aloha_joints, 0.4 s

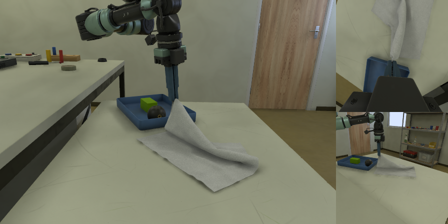R joints 31 85 -78 92 92 -99 26, 488 133 834, -8 10 -99, 57 -81 -13, 2. Torso joints 413. Camera 1189 103 1019, -95 2 -32, 1 100 2
[0.544, 1.491, -1.364, 1.598, 1.614, -1.730, 0.452, 0.02, 0.413]

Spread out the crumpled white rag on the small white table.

[0.586, 1.459, -1.326, 1.444, 1.646, -1.754, 0.266, 0.00, 0.413]
